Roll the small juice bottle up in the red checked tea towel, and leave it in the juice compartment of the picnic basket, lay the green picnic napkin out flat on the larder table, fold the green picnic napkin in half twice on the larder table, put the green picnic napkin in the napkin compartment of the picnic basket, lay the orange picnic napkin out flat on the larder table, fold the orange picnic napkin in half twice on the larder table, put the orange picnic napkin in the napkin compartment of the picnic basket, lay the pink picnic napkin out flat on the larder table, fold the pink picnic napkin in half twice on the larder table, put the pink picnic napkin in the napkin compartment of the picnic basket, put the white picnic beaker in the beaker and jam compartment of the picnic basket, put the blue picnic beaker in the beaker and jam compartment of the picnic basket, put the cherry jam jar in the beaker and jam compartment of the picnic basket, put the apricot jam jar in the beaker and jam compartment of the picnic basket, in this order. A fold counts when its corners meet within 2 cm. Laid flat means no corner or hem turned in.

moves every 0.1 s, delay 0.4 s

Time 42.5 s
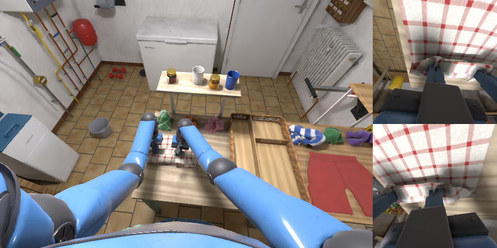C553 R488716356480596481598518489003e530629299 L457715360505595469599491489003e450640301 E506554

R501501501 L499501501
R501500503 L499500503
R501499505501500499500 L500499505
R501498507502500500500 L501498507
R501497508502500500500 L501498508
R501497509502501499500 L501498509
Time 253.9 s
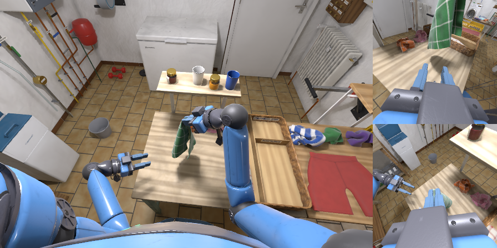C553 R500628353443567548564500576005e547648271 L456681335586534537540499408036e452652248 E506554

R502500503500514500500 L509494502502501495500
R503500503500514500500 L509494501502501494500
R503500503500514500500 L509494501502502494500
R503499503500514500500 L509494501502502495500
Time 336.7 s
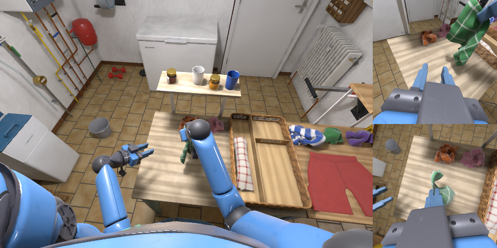C553 R502660358481585548594502533002e543649267 L456680349565549558567498426036e453652243 E506554

R499465506510491506500 L505492498509505488500
R498465506510490506500 L504493497509505489500
R498465507510490506500 L504493497509505489500
R498465507511490506500 L504493497508505488500
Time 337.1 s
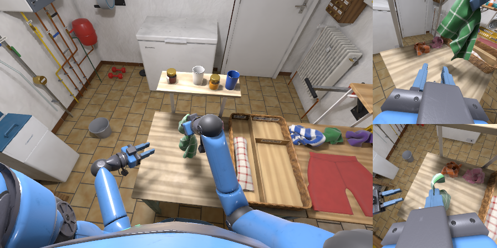C553 R501646361469576557589504545002e544649267 L458678349575532557561497421036e452652245 E506554

R498466506510491505500 L504493497508505489500
R499469504509492505500 L503493497508505491500
R500476503507494504500 L502495497506504492500
R500482503505495503500 L502497498504503494500
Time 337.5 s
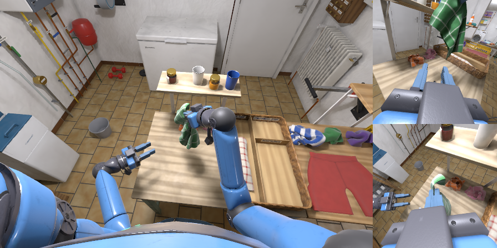C553 R501630364453564562581503558002e545648271 L460674348584510554554498416036e451652248 E506554

R500489502503497502500
R500496501 L501499499501501499500
L501500499
hold
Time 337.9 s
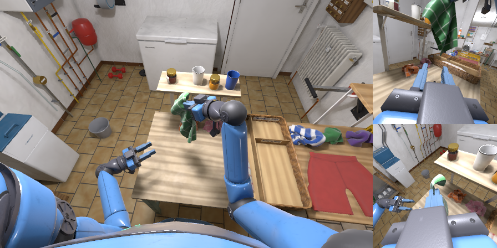C553 R500617366442552563574500568002e547646276 L461672346587492548548499412036e449653252 E506554

hold
hold
hold
hold
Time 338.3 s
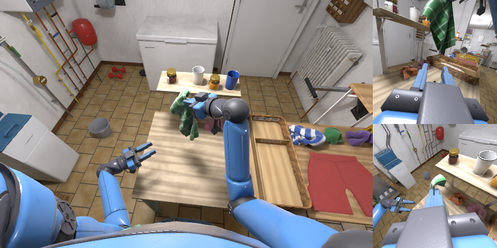C553 R500616366441551563573500568002e547646276 L461672346588491547547500412036e448653253 E506554

hold
hold
hold
hold
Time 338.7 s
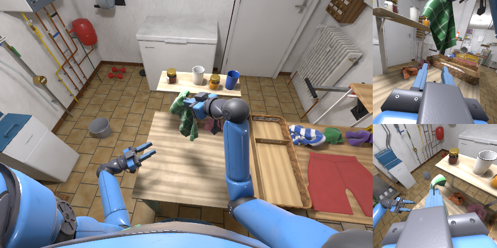C553 R500616366441551563573500568002e547646276 L461672346588491547547500412036e448653253 E506554

hold
hold
hold
hold
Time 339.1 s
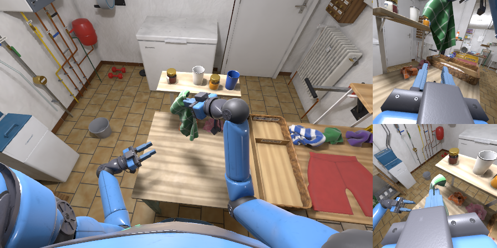C553 R500616366441551563573500568002e547646276 L461672346588491547547500412036e448653253 E506554

hold
hold
hold
hold
